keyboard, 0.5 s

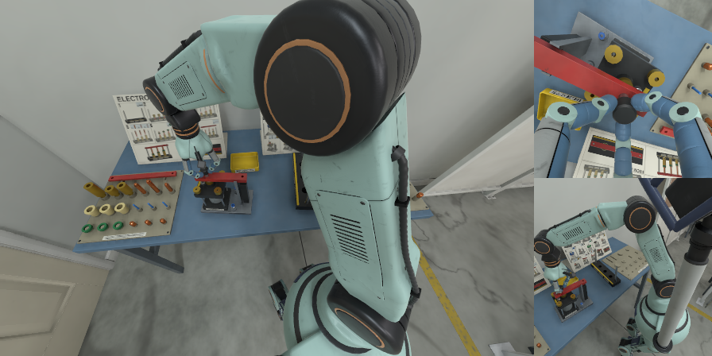R -199 447 354, 0 100 -2, -100 0 5, 20, tips 0 -16 146, 16 9 146, -17 10 146. Base. Head -24 54. Camera 1520, 0 81 58, 100 0 0

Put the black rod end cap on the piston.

> f3 s2 x14
